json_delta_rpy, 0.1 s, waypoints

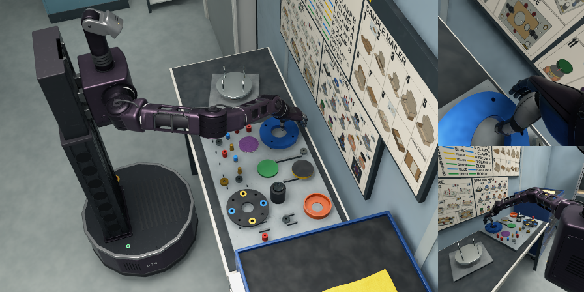R 651 -201 58, 0 0 -100, 99 14 0, 60, tips 12 4 105, 18 76 105, 4 76 105, -10 77 102, -23 76 91. Base. Camera 129 -1400 1577, 12 61 -78, 96 -28 -7

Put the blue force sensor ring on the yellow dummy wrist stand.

{"arm": {"position": {"x": -0.9, "y": 0.4, "z": -8.1}, "rotation": {"roll": 0.0, "pitch": 0.4, "yaw": -0.5}, "grip": 0.75, "thumb": {"thumb_x": 0.1, "thumb_y": -0.8, "thumb_z": 0.0}, "index": {"index_x": -0.8, "index_y": -0.2, "index_z": 0.0}, "middle": {"middle_x": 0.0, "middle_y": -0.3, "middle_z": 0.0}, "ring": {"ring_x": -0.1, "ring_y": 1.2, "ring_z": 0.0}, "little": {"little_x": -0.1, "little_y": 1.3, "little_z": -0.1}}, "base": {"forward": -0.2, "left": -0.1, "turn_left": 0.0}}
